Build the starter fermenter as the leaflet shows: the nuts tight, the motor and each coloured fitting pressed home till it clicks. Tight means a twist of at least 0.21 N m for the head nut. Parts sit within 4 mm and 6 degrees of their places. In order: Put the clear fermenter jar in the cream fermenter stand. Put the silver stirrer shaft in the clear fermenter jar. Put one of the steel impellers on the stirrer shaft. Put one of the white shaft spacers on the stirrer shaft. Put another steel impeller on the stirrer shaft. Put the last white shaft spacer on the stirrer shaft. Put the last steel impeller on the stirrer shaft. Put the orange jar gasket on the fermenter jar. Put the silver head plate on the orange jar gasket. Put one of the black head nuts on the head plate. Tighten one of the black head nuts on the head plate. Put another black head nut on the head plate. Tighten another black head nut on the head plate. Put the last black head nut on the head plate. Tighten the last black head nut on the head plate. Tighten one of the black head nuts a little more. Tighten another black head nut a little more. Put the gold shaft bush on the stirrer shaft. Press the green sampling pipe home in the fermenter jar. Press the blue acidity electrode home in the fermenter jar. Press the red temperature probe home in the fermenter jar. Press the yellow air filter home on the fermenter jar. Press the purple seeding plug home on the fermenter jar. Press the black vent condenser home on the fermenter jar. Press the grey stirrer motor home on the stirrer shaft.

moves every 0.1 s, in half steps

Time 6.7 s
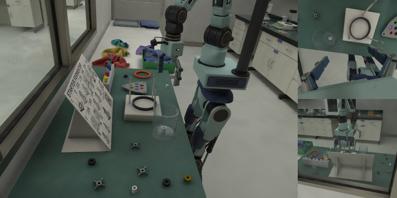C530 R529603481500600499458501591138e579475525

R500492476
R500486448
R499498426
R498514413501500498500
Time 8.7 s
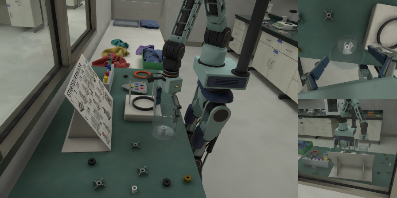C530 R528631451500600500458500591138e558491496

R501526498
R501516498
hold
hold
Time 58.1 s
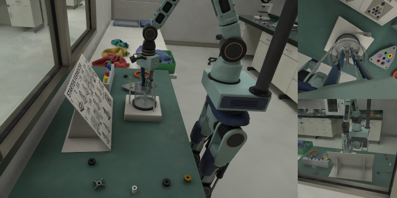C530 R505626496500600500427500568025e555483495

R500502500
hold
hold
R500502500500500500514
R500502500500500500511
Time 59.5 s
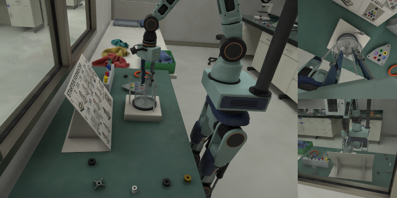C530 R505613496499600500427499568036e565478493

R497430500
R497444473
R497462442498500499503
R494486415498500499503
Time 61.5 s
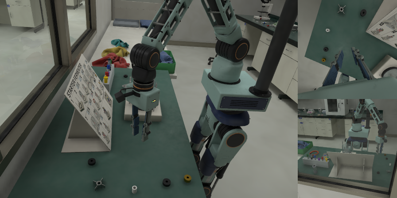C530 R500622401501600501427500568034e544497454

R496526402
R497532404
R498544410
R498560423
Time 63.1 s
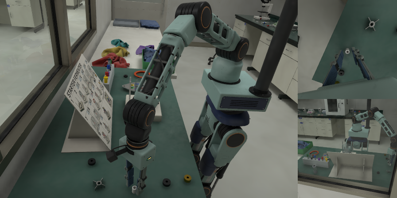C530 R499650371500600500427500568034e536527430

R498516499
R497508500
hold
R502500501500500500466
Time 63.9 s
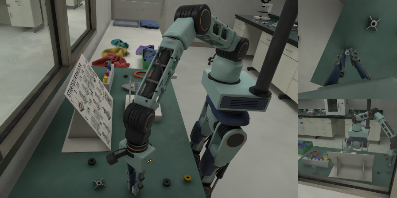C530 R499652371500600500427500568015e536528429

hold
hold
hold
R498476499500502500500
R498450506500504500500
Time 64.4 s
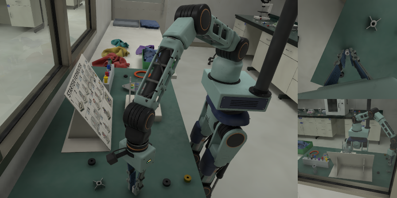C530 R498651371500600500427500568015e536527430

R501428530500510500500
R503422558500516500500
R501428582500520500500
R501442599501520498500
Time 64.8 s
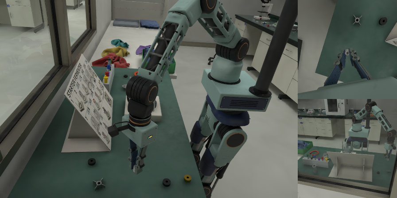C530 R499635382499600499435500576015e540511439

R505456604502520497500
R506462605502520497500
R503464606503520500500
R502466607503522500500
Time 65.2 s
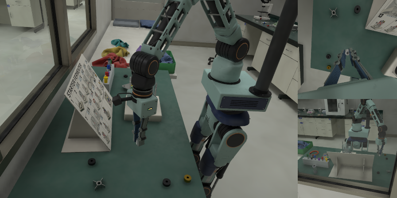C530 R500626405499600499447500585015e545497453

R505466607501522498500
R507464608501520498500
R506460609501520498500
R504458608501520498500
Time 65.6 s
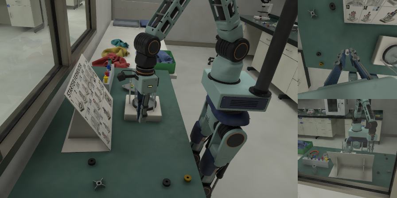C530 R501618429499600499461501592015e552487466

R503460603501520498500
R502462600501520498500
R503460603503520500500
R503458606503520500500
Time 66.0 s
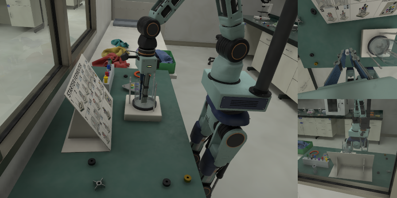C530 R502609451499600499476501597015e562480477

R506458605501520498500
R506460605501520498500
R506464602501520498500
R507466601503520500500
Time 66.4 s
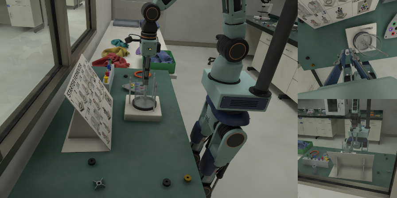C530 R503600474500600499491501600015e572476484

R504468598503520500500
R502472590501518498500
R500486569501512498500
R499498546502508501500
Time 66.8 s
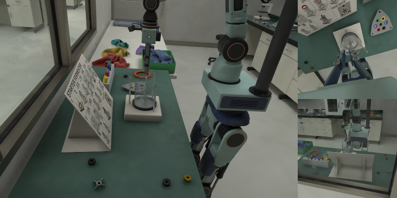C530 R504594493500600499504501600015e576475488

R501504523
hold
R500500500
hold
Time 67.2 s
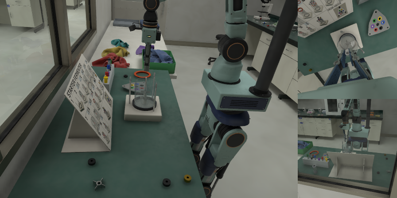C530 R504595496499600500505500600015e576475488

R500504500
R500520497
R500538497
R501542498
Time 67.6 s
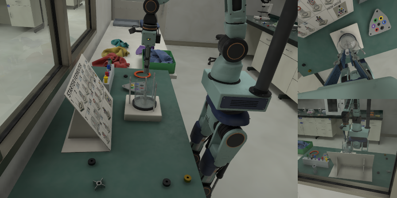C530 R504599496500600500505500600015e574475488

R500538500
R500540503
R501546506
R501556506
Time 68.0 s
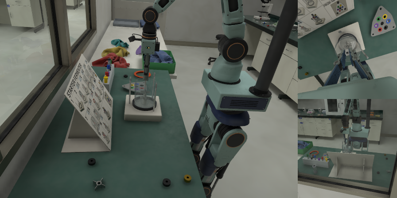C530 R504608496500600500505500600015e567477489

R502558504
R502550501
R502540501
R502528501
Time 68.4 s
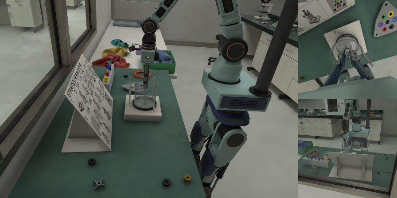C530 R505620497500600500505500600015e559481490

R502520501
hold
R500502500
hold
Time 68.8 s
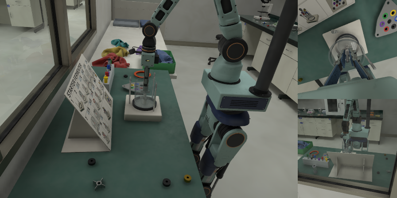C530 R505622497499600500505500600015e557481490

hold
R500500500501500498515
R500500500500500500511
R500500500500500500500
hold
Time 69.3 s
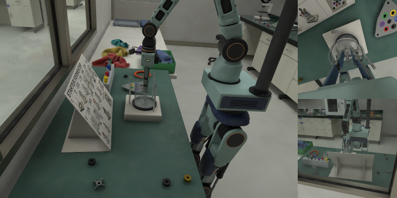C530 R505622497500600500505500600026e557482490

hold
hold
R500478500
R498452499
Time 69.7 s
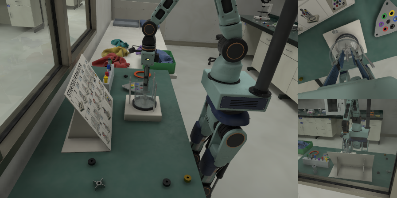C530 R505619497500600500505500600026e558481490

R497432498
R497428498
R495422497
R495424489500498500520
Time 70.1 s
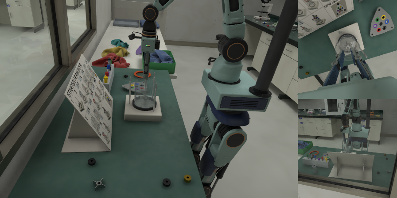C530 R504603496499600500505500600026e570476489

R486446458500494500500
R477476422500490497500
R471506403500490497500
R473528400500490500500
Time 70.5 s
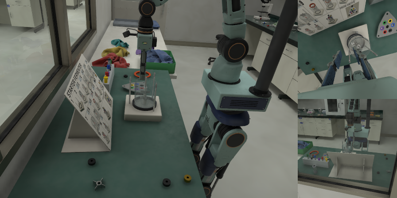C530 R499599479500600500499500600046e570476486

R474536398500490500500
R474536398499490502500
R471536399497488500500
R472532401497490500500
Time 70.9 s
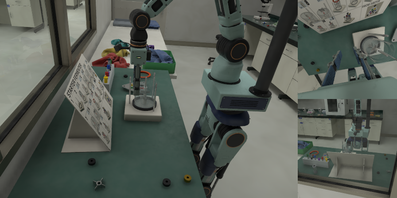C530 R493607457500600500490500600046e559481479

R468532401499490502500
R466534400499490502500
R469538399499490502500
R469540395499488502500
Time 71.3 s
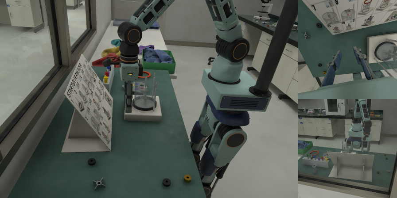C530 R486615435500600501483500599046e548489469

R471536396499488502500
R473534397499490502500
R471536403499490502500
R468538406499490502500
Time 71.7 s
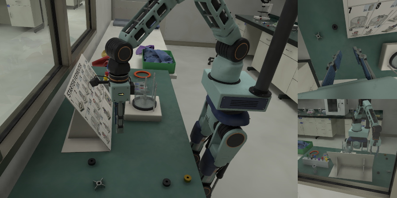C530 R480623413500600501475499597046e538501456

R468540404497490500500
R470540400497490500500
R470538398499490502500
R470534398498490503500
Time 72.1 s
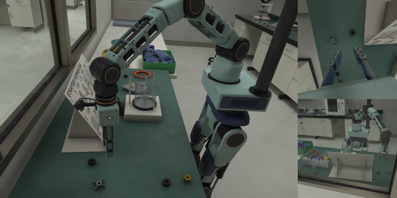C530 R473631391501600501468500595046e531518444

R472536404498490503500
R476540419499490502500
R484544447
R491540474499496502500
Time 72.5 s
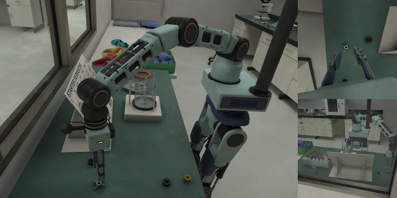C530 R469640376501600501462499593046e528538433

R496524492
hold
R500500500
hold
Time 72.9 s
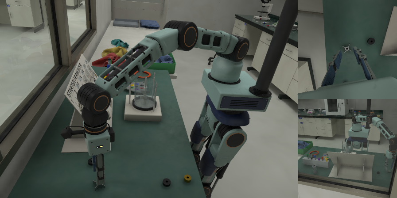C530 R468642376500600500462500592046e528541432

R498502499
R498520499
R498538499
R500540500
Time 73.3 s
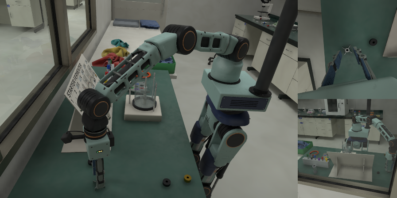C530 R468647375500600500462500592046e527544431

R500532500
R500524500
R498518499
hold
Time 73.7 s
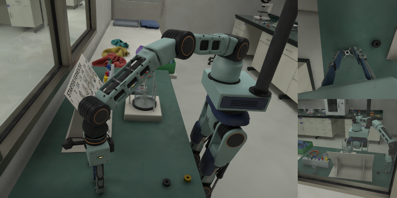C530 R468652375500600500462500592046e527548431

hold
R500500500499500502460
R500500500500500500460
R500500500500500500460
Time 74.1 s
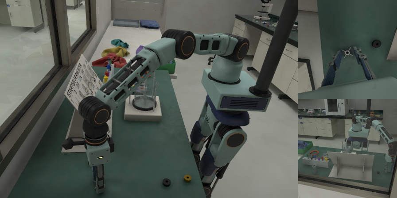C530 R468652375500600500462500592046e527548431

hold
hold
R500500500500500500462
hold
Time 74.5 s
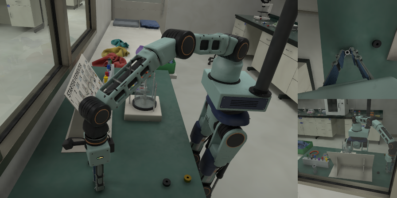C530 R468652375499600500462500592026e527548431

hold
hold
hold
R500478503
R503454507
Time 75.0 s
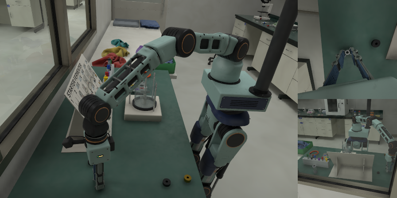C530 R468649375499600500462500592025e527546431

R507432525500496500500
R515424548501492498500
R520432568500492497500
R525444582501492498500
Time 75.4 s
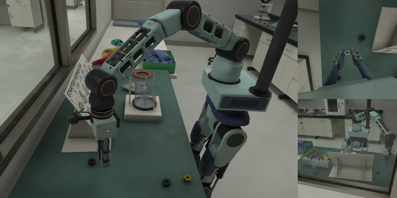C530 R472635387499600499457501590025e529527438

R525456589501490498500
R523462592501490498500
R524466593501492498500
R530466592501492498500
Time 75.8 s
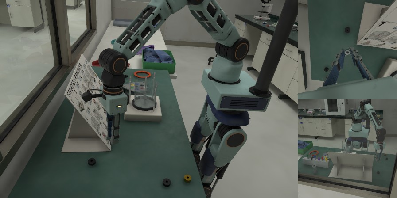C530 R477626407499600499451500587025e533509451

R532462589501490498500
R532460594501490498500
R530462595502490497500
R534464598502490497500
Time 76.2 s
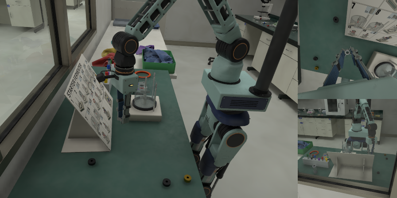C530 R484618427499600499444500583025e541495465

R534464598501492498500
R529464597501492498500
R524462598501490498500
R520462593501490498500
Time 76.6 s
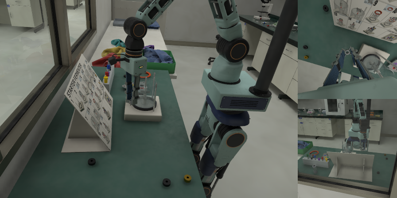C530 R491610449499600499438501579025e551485477

R522462594503492500500
R526464597503492500500
R526468597501490498500
R525472596501490498500
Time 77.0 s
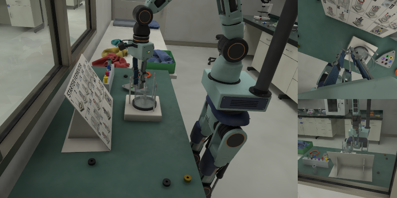C530 R496603469499600499433500574025e563479485

R524470593501492498500
R525464592501492498500
R526466587501492498500
R525474579501492498500
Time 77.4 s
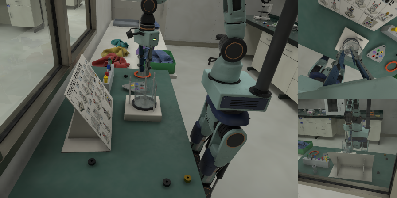C530 R502596489500600499429501570025e573476489

R518488562503494500500
R513500541
R506504519
R501502506500500500500
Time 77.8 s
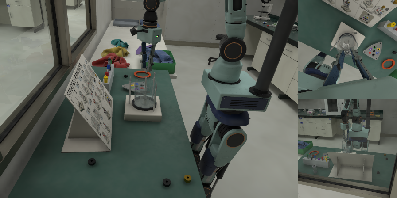C530 R504595497500600500427500568025e576475490

hold
hold
R499518504
R497534508
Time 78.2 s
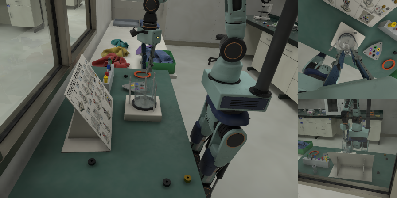C530 R504598497500600500427500568025e575475491

R497538508
R498532503
R503530500
R504534498
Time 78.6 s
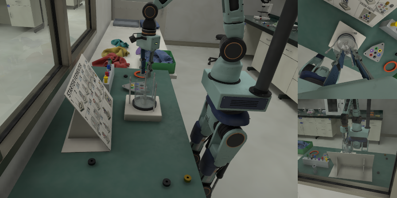C530 R504603498499600500427500568025e570476492

R506552495
R506574492
R506580492
R509568494
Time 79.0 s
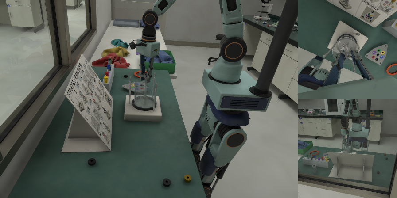C530 R504612497499600499427500568025e565478493

R508552496
R504538498
hold
hold
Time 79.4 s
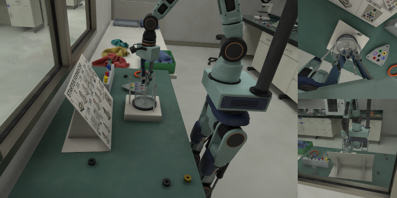C530 R504615497498600500427499568022e563479493

hold
R503514500
R504500501
R506482499
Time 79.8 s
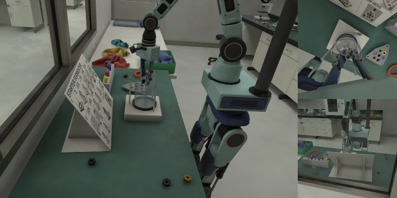C530 R504614497499600500427499568022e563479493

R506464499
R504450498
R501448498
R500448497
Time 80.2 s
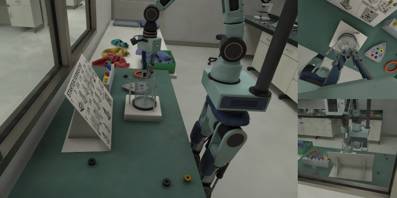C530 R505604497499600500427500568022e570476492

R501452498
R501456498
R500464500
R500482500
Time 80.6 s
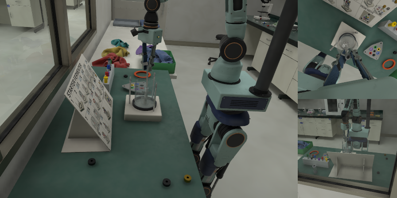C530 R505595496500600500427500568022e577475490

hold
hold
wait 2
R499498502
R498498503
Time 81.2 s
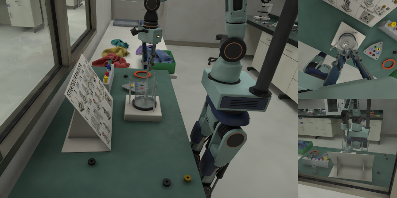C530 R505595496500600500427500568022e577475490

R497500505
R497502505
hold
hold
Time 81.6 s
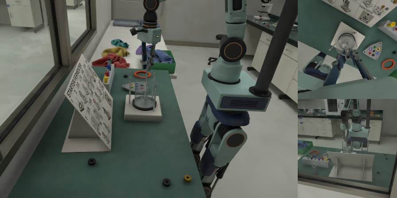C530 R504595497500600500427500568022e576475491

hold
hold
hold
hold
R498502499
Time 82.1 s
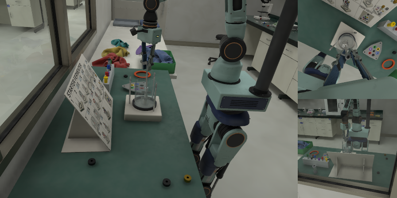C530 R504595497500600500427500568022e576475491

R500504500
R500506500
R500506500
R500506500
